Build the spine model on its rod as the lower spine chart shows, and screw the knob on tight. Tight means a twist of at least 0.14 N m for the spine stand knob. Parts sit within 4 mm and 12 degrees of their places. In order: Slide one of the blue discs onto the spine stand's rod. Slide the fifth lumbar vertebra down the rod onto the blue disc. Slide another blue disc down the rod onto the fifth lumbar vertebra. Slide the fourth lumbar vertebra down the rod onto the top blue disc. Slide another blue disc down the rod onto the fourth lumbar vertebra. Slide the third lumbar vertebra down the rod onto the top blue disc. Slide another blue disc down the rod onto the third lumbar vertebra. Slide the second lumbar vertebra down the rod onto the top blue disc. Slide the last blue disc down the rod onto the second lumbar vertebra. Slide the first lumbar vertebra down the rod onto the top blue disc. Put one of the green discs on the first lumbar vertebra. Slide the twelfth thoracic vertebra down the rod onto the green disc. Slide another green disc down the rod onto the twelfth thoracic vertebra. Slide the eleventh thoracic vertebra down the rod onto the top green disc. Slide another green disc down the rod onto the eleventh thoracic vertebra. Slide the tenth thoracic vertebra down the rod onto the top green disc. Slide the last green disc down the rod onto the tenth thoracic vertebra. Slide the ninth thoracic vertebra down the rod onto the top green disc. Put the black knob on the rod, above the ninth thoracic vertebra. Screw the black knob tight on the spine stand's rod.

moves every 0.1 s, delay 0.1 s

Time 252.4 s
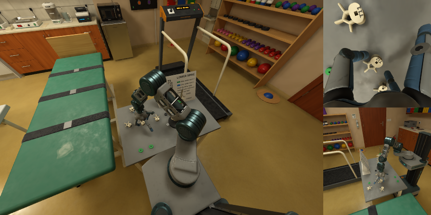C552 R459708373500600500427500432067t500458657i624500638m500543657r376500638e489583350 E478552

R500510500
R500506500
hold
R500501500
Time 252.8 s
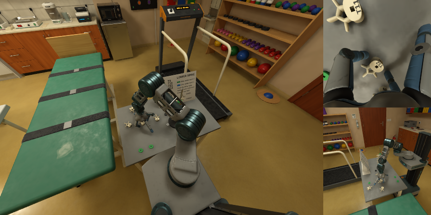C552 R459712373500600500427500432067t500458657i624500638m500543657r376500638e488585351 E478552

hold
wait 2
Rt500504500m500495500
hold
Rt500504500
